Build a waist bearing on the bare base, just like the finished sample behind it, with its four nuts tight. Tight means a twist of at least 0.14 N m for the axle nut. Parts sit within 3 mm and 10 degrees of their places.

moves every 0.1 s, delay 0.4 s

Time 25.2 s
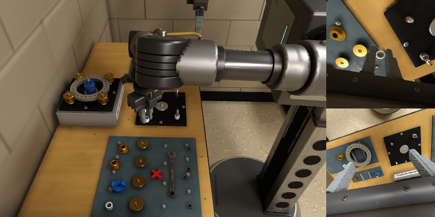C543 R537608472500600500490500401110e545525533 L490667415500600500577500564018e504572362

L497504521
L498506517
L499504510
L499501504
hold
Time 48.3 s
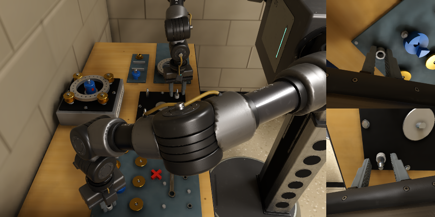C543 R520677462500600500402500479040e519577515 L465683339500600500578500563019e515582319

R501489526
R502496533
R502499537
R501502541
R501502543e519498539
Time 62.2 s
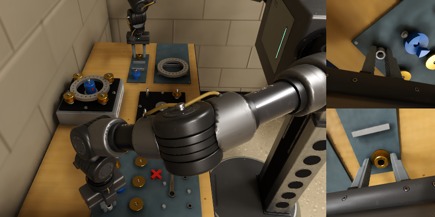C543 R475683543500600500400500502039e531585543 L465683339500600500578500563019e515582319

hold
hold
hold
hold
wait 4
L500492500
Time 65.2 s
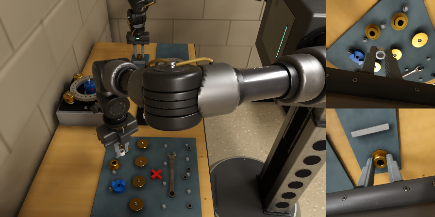C543 R475683543500600500400500502025e531585543 L473667380499600500579500561019e507573338

L509498547
L508498547500501500500
L508499546
L508499544500501500500
L508499542e503498539
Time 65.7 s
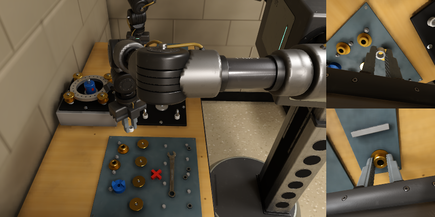C543 R475683543500600500400500502025e531585543 L478666405500600500580501559019e504573357

L508499540501501500500e505492539
L507499538
L505498535500501500500
L506500532500501500500
L505499530
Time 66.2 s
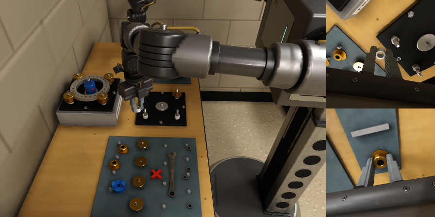C543 R475683543500600500400500502025e531585543 L483666428500600500581500558019e505573378

L505499528
L505499527500501500500
L505499525
L504500524
L503501521e510500523
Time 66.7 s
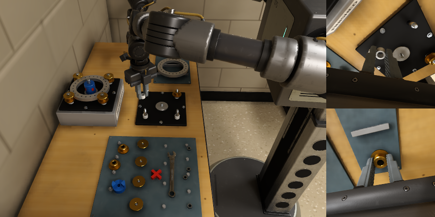C543 R475683543500600500400500502025e531585543 L486665445500600500582500557019e509574394

L503503520
L502505518500501501500
L502508516
L501505510
hold
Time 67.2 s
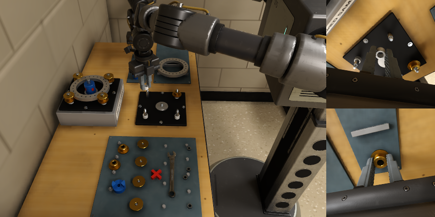C543 R475683543500600500400500502025e531585543 L488665458500600500582500557019e514575407

hold
L500500499
hold
hold
L500501500
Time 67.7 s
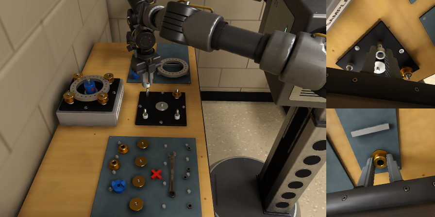C543 R475683543500600500400500502025e531585543 L489667463499600500583501556019e517577412

L500502499
L500503499
L500504499
L500505500
L500506500
L500506500
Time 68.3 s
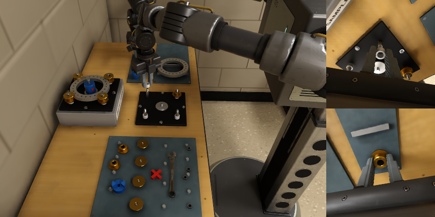C543 R475683543500600500400500502025e531585543 L489668463499600500583501556019e517578412

L500506500
L500506500
L500506500
L500505500
L500506500
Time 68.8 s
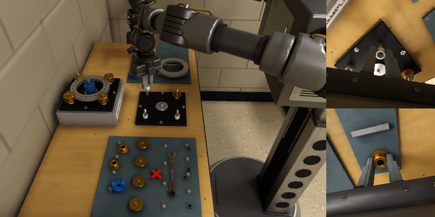C543 R475683543500600500400500502025e531585543 L489671463500600500583501556019e517580412

L500506500
L501506500
L500506500
L500506500
L500506500
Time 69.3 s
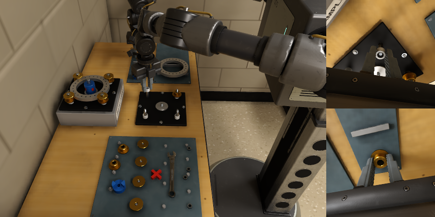C543 R475683543500600500400500502025e531585543 L489674463500600500583501556019e517582413

L500506500
L500506500
L500505500
L500505500
L500506500
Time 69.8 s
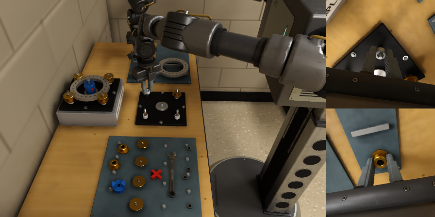C543 R475683543500600500400500502025e531585543 L489677463499600500583501556019e518585414

L500506500
L500505500
L500505499
L500504499
L500503500
